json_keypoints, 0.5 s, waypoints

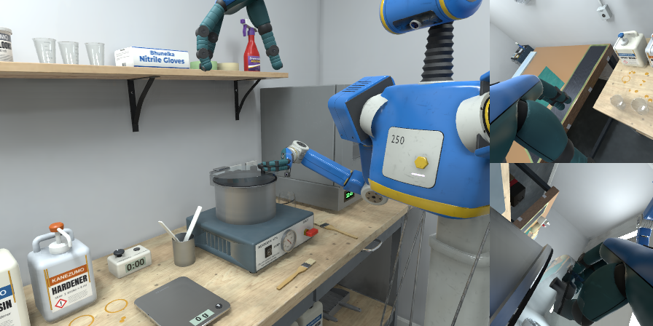R 336 -407 306, 100 -2 -3, 2 100 6, 20, tips 15 29 124, 21 66 125, 4 62 125. L 604 98 598, 0 0 -100, -100 0 0, 96, tips 15 12 123, 21 -106 124, 4 -106 125. Base. Camera 795 573 549, -36 -91 -21, -93 38 -4
{"right": {"points": [216.3, -404.7, 310.1, 335.8, -427.1, 305.2, 336.7, -386.8, 307.6], "thumb": [15.0, 29.0, 124.0], "index": [21.5, 66.3, 125.1], "middle": [3.9, 62.4, 124.6]}, "left": {"points": [604.5, 97.3, 718.0, 546.3, 97.6, 598.1, 662.3, 97.6, 597.9], "thumb": [15.1, 11.9, 123.1], "index": [21.2, -105.6, 124.3], "middle": [4.1, -106.1, 125.3]}, "base": [0.0, 0.0, 0.000]}

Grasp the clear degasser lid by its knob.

{"right": {"points": [216.5, -406.5, 327.7, 336.0, -420.9, 319.1, 336.6, -395.8, 322.1], "thumb": [19.3, 60.1, 111.0], "index": [20.3, 46.0, 117.9], "middle": [4.7, 54.1, 121.1]}, "left": {"points": [603.9, 99.0, 717.9, 545.8, 99.1, 598.0, 661.8, 99.1, 597.9]}, "base": [0.0, 0.1, 0.000]}
